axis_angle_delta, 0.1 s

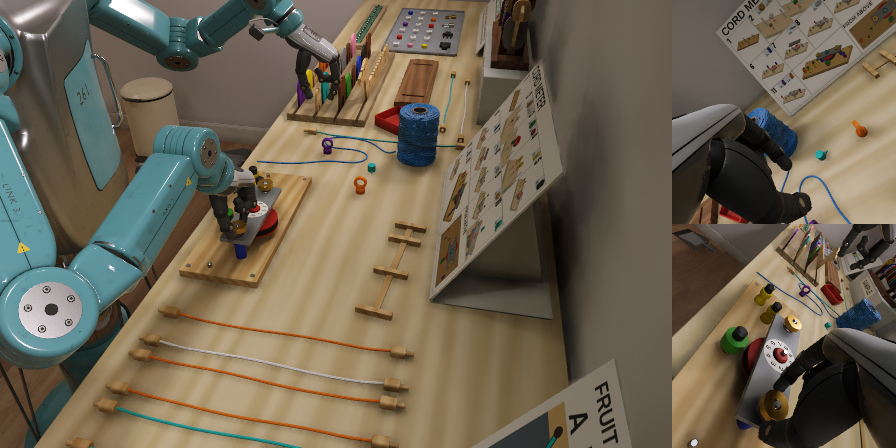R 344 -125 85, 0 0 -100, 58 82 0, 19, tips 12 23 124, 19 68 126, 6 44 69. L 536 180 175, 0 0 -100, -95 30 0, 17, tips 15 -25 124, 15 -69 126, 7 -44 74. Base. Camera 376 -909 643, 14 79 -59, 98 -18 -1

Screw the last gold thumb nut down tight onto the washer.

right position: 0.0 0.0 0.0; gripper: 0.9; thumb: -1.4 0.7 0.0; index: 1.3 -0.7 -0.1; middle: 0.0 0.0 -0.1
left gripper: 1.6; thumb: 0.0 -0.1 0.0; index: 0.0 0.0 0.0; middle: 0.0 0.0 0.0
base: 0.0 0.0 0.0
